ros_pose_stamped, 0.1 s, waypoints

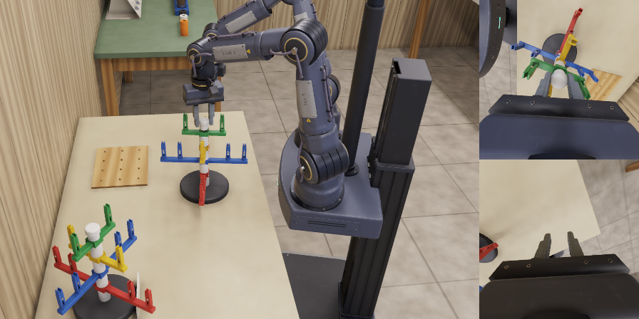R 455 -306 152, 0 0 -100, -16 -99 0, 33. L 416 68 258, -1 0 -100, 91 42 -1, 32. Base. Camera 164 1361 1071, 9 -81 -59, -99 -13 3
right_pose: {position: {x: 0.4545, y: -0.3063, z: 0.1519}, orientation: {x: -0.997, y: 0.079, z: 0.000, w: 0.002}}
right_gripper: {position: 0.0327}
left_pose: {position: {x: 0.4160, y: 0.0685, z: 0.2583}, orientation: {x: -0.538, y: -0.843, z: 0.002, w: 0.002}}
left_gripper: {position: 0.0320}
base: {forward: 0.0000, left: 0.0000, turn_left: 0.000}

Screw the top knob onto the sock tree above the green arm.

right_pose: {position: {x: 0.4549, y: -0.3055, z: 0.1520}, orientation: {x: -0.997, y: 0.075, z: -0.001, w: 0.000}}
left_pose: {position: {x: 0.4163, y: 0.0682, z: 0.2592}, orientation: {x: -0.560, y: -0.829, z: 0.002, w: 0.003}}
left_gripper: {position: 0.0221}
base: {forward: 0.0000, left: 0.0000, turn_left: -0.001}
